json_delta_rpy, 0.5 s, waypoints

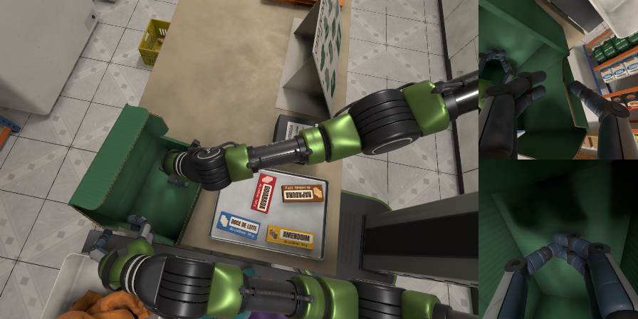R 780 45 16, 26 4 -97, -95 18 -25, 0, tips 0 -2 142, 12 1 143, -12 0 145. L 814 215 164, 57 -41 -71, 75 61 25, 33, tips 0 25 146, 12 -25 147, -12 -25 147. Base. Camera 590 201 727, 3 -34 -94, -97 -24 5

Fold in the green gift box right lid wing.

{"right": {"position": {"x": -7.0, "y": -0.6, "z": -17.3}, "rotation": {"roll": 0.2, "pitch": 1.3, "yaw": 0.0}, "thumb": {"thumb_x": 0.0, "thumb_y": 20.0, "thumb_z": -11.0}, "index": {"index_x": 0.0, "index_y": -11.8, "index_z": -5.4}, "middle": {"middle_x": 0.0, "middle_y": -14.3, "middle_z": -7.8}}, "left": {"position": {"x": -0.2, "y": -19.4, "z": -1.4}, "rotation": {"roll": 0.0, "pitch": 0.1, "yaw": 0.0}, "grip": 0.27, "thumb": {"thumb_x": 0.0, "thumb_y": 0.3, "thumb_z": 0.1}, "index": {"index_x": 0.0, "index_y": -1.2, "index_z": 0.0}, "middle": {"middle_x": 0.0, "middle_y": -0.1, "middle_z": -0.1}}, "base": {"forward": -0.1, "left": 0.0, "turn_left": 0.0}}
